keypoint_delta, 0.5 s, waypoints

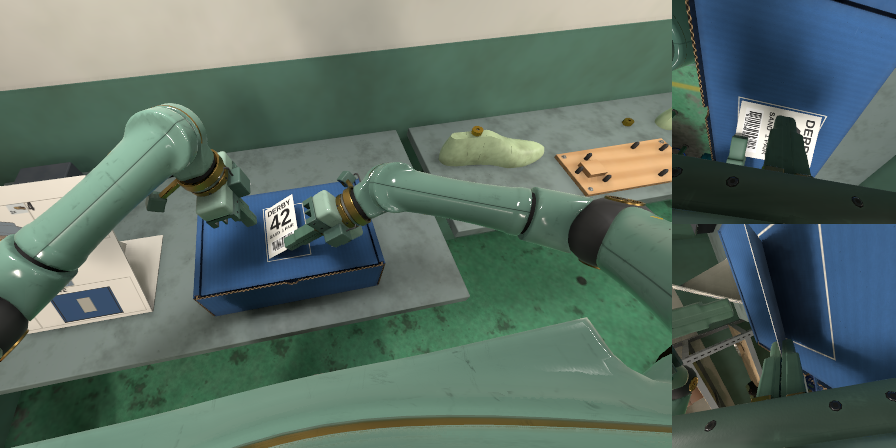R -81 500 281, -81 56 -17, 55 83 11, 0. L -161 473 315, 25 97 5, -19 0 98, 0. Base. Head -12 57. Camera 650, 0 84 54, 100 0 0

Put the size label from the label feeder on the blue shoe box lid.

R500499500492488499508513503 L500500500499500504501500496 E499500
